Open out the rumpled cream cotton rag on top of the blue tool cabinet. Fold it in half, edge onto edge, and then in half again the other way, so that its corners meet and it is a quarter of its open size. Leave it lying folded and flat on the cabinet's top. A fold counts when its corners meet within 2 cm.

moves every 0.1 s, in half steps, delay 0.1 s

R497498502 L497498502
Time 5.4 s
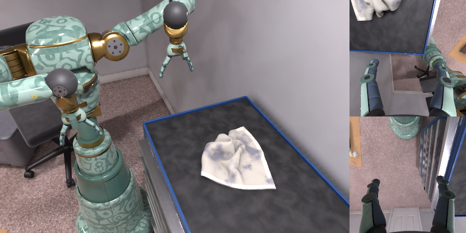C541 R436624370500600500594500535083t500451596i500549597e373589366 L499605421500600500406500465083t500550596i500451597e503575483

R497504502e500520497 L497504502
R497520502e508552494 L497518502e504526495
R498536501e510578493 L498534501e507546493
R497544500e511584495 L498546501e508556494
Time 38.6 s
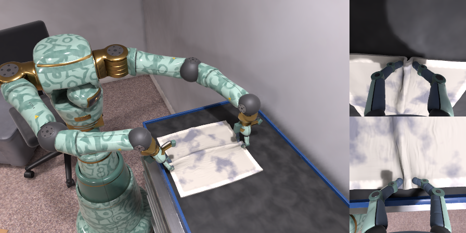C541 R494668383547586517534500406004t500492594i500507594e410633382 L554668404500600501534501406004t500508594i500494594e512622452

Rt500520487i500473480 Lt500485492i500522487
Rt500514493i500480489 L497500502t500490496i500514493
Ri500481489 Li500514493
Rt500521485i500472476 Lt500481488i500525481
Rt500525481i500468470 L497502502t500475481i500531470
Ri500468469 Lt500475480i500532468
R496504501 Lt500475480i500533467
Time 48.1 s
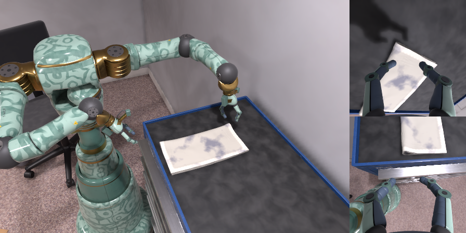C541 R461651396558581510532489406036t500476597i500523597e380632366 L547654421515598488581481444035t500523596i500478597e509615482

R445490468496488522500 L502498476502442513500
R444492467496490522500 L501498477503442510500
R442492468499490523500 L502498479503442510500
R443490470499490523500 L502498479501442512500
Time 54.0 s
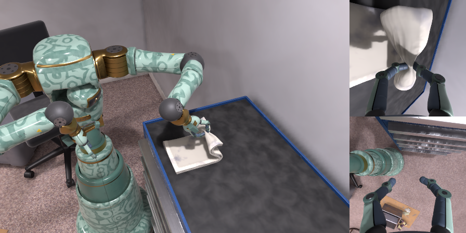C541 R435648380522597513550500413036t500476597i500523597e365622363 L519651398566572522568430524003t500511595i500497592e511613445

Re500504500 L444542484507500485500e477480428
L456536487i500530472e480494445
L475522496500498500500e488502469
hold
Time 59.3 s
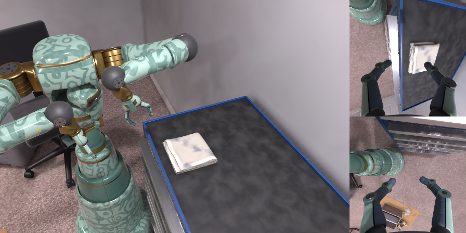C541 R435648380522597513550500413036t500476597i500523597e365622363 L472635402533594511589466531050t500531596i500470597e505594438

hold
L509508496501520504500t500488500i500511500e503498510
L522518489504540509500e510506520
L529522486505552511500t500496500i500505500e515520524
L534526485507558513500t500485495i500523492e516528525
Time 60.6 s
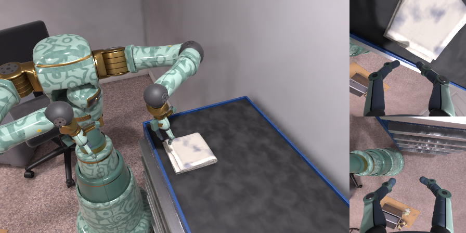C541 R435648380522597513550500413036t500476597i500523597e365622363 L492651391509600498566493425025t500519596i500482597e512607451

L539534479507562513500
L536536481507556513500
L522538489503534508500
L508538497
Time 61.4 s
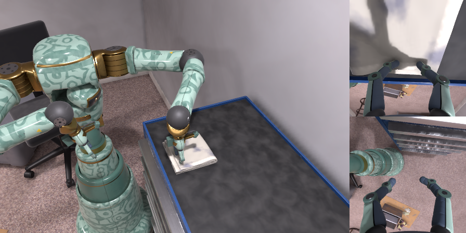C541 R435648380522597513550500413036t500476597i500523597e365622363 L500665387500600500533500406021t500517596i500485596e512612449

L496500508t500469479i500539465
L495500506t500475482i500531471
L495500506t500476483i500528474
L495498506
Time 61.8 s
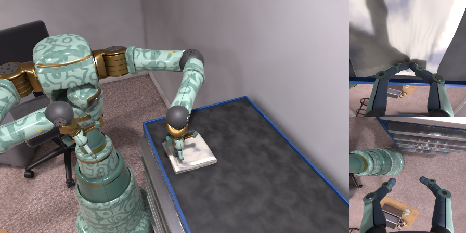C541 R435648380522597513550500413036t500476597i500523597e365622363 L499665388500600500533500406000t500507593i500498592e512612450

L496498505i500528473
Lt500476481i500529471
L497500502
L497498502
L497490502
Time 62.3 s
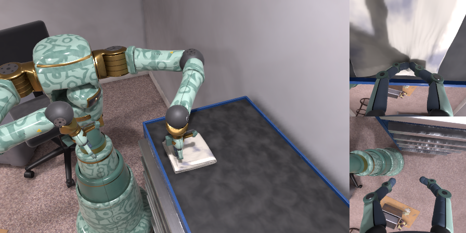C541 R435648380522597513550500413036t500476597i500523597e365622363 L499665389500600500533500406000t500507594i500498592e512612450

L494480499
L488480497
L482486496
L486492498
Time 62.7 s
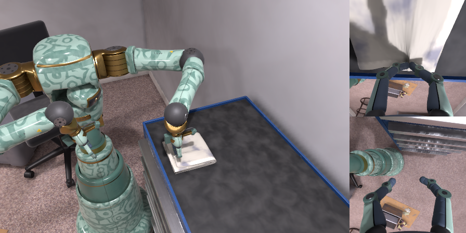C541 R435648380522597513550500413036t500476597i500523597e365622363 L497662388500600500533500406000t500507594i500498592e512611449

hold
hold
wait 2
L490498497
L482498496
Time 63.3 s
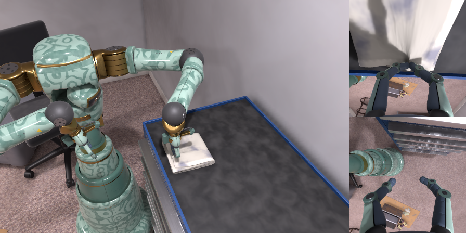C541 R435648380522597513550500413036t500476597i500523597e365622363 L496662387500600500533500406000t500507594i500498592e512611448

L478498494
L480498492
L481498494
L482500496
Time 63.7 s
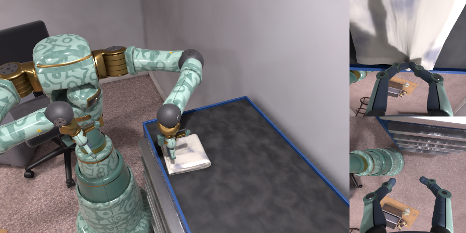C541 R435648380522597513550500413036t500476597i500523597e365622363 L493662386500600500533500406000t500507594i500498592e511611446

L486500498
hold
hold
L498498501
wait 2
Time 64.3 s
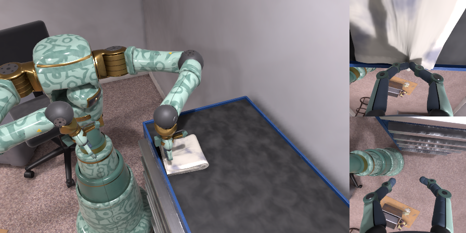C541 R435648380522597513550500413036t500476597i500523597e365622363 L491662385500600500533500406000t500507594i500498592e511611445

L497504502
L498508501
L498510501e498498494
L497510500t500476481e498494494
L497506500t500481488i500523482e499500496
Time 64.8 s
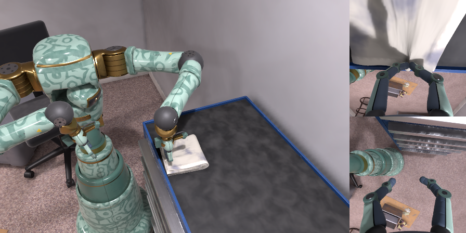C541 R435648380522597513550500413036t500476597i500523597e365622363 L491664385500600500533500406000t500507594i500498592e511611444

L499500498t500497499i500505498
L498498497t500509503i500488504
L498498497t500511503i500485504
L498498497t500515502i500478504
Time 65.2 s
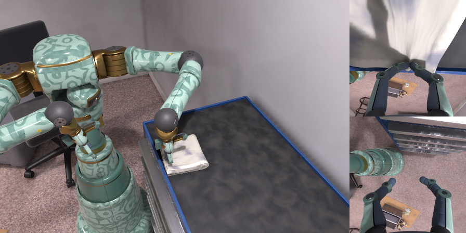C541 R435648380522597513550500413036t500476597i500523597e365622363 L491664384500600500533500406005t500510595i500494594e511611444

L499496498t500512501i500481502
Lt500510500i500484500
L498490501i500489500
L498468501t500501500i500498500
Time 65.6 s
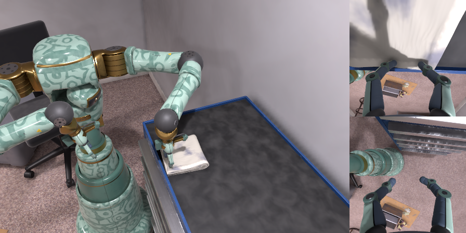C541 R435648380522597513550500413036t500476597i500523597e365622363 L492664384500600500533500406038t500523596i500475597e511611443

L492446503t500493499i500510499
L477430512504500492500t500494499i500510499
L459422522505500484500t500499500i500504500
L445428530508500477500t500506501i500496501
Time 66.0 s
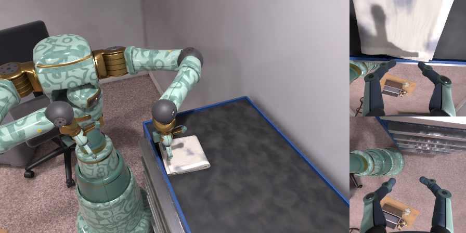C541 R435648380522597513550500413036t500476597i500523597e365622363 L489652385504600502533501406028t500519596i500480596e510605443

L439436535510500473500i500494501
L444450531510500476500t500504500e479454471
L458464523506500481500e482466476
L476480515e489484485
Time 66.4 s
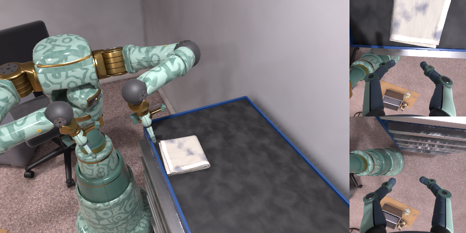C541 R435648380522597513550500413036t500476597i500523597e365622363 L477639392522597508533500406039t500525596i500475597e506597438

hold
hold
hold
hold
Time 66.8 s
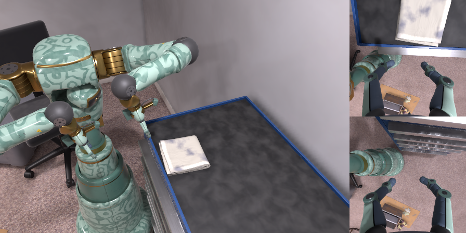C541 R435648380522597513550500413036t500476597i500523597e365622363 L476638393524597509533500406040t500526596i500475597e506596438

hold
hold
hold
hold
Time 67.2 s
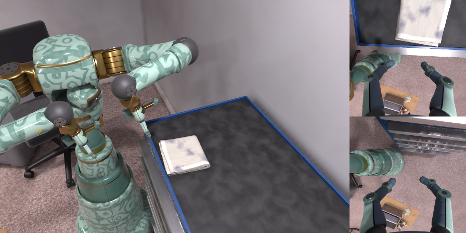C541 R435648380522597513550500413036t500476597i500523597e365622363 L476638393524597509533500406040t500526596i500475597e506596438

hold
hold
hold
hold
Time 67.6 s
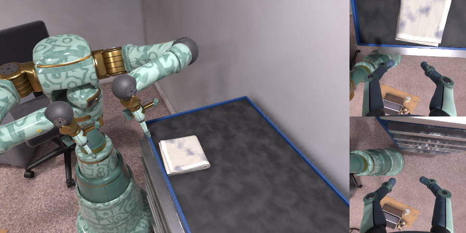C541 R435648380522597513550500413036t500476597i500523597e365622363 L476638393524597509533500406040t500526596i500475597e506596438

done
